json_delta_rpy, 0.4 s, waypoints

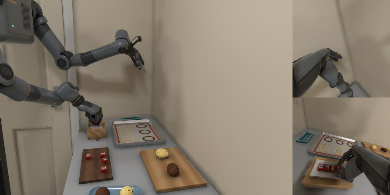R 407 84 76, 8 32 -94, 98 -20 1, 6, tips 17 30 123, 25 60 125, 6 45 66, -13 42 58. L 658 323 353, 41 7 -91, -17 -97 -15, 96, tips 17 13 122, 29 -106 123, 6 -107 125, -18 -107 121. Camera 548 -963 418, 11 97 -20, 99 -11 1

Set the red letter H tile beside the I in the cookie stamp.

{"right": {"position": {"x": 0.7, "y": 1.3, "z": -1.0}, "rotation": {"roll": -8.9, "pitch": 3.6, "yaw": -1.0}, "grip": 0.00, "thumb": {"thumb_x": 1.9, "thumb_y": 7.0, "thumb_z": -1.8}, "index": {"index_x": -1.0, "index_y": -7.1, "index_z": -2.2}, "middle": {"middle_x": 0.0, "middle_y": 0.0, "middle_z": -0.1}, "ring": {"ring_x": 0.1, "ring_y": 0.2, "ring_z": 0.0}}, "left": {"position": {"x": -0.1, "y": -0.2, "z": 0.1}, "thumb": {"thumb_x": -0.1, "thumb_y": 0.0, "thumb_z": 0.0}, "index": {"index_x": 0.0, "index_y": 0.1, "index_z": 0.0}, "middle": {"middle_x": 0.0, "middle_y": 0.1, "middle_z": 0.0}}}
